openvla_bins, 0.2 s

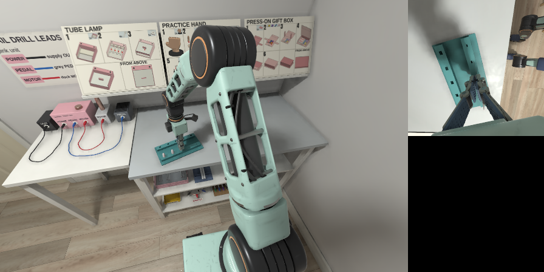R -119 49 788, 0 70 72, 48 63 -61, 2. Camera 662, 0 -69 -72

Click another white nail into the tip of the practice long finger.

129 116 116 128 128 128 0
